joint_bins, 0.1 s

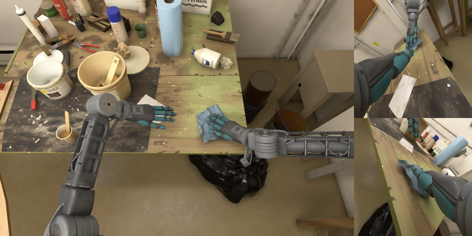R joints 79 22 -108 100 32 -45 63, 515 65 778, 14 3 -99, 73 67 12, 28, tips 55 104 75, 27 141 100, 4 152 103, -18 142 102. L joints 32 56 -24 85 96 -80 -71, 541 372 855, 10 -3 -99, -20 98 -5, 29, tips 56 -104 74, 27 -143 97, 4 -153 101, -17 -145 98. Torso joints 358. Base. Camera 193 232 1587, 46 4 -89, 1 -100 -4

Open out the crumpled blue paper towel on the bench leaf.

125 123 130 129 123 113 142 37 128 128 128 128 126 130 128 129 128 128 128 128 128 128 128 128 128 128 128 77 128 128 128 128 128 128 128 128 128 128 128 128 128 128 128 128
